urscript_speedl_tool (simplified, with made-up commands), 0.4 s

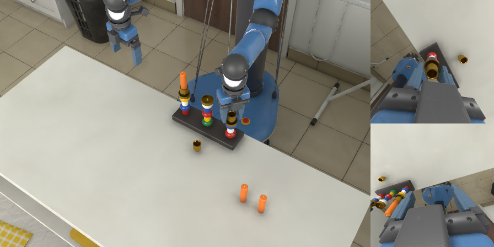R -234 956 1066, 0 100 0, -74 0 67, 94. L 108 1087 895, 0 100 -1, -96 -1 -27, 45. Camera 1217, -3 78 62, 100 4 0

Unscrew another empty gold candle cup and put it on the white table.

right: speedl(in_tool([0.000, 0.000, 0.000, 0.00, 0.00, 0.00]), a=5)
right: rq_move(0)
left: speedl(in_tool([0.001, 0.001, 0.000, -0.01, -0.01, 1.17]), a=5)
left: rq_move(133)
